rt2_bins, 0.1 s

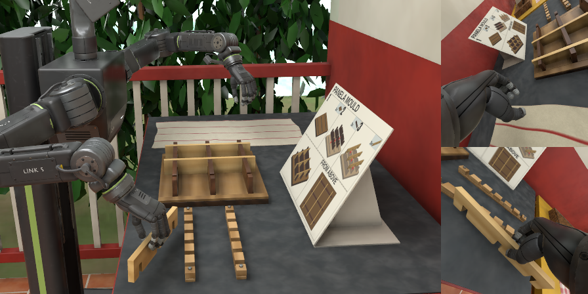R 299 -508 866, 0 0 -100, 100 -2 0, 7, tips 13 30 104, 17 51 105, 3 49 105, -10 47 102, -23 47 92. L 472 255 952, 0 1 -100, -63 77 0, 28, tips 12 -19 105, 18 -59 106, 3 -60 105, -10 -60 102, -23 -61 92. Base. Camera 480 -1431 1392, -4 94 -34, 100 4 -1

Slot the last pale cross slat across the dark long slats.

0 128 128 129 128 128 128 255 128 128 128 128 128 128 128 128 128 128 128 128 128 128 128 128 128 128 128 128 128 166 128 128 128 128 128 128 128 128 128 128 128 128 128 128 128 128 128 128
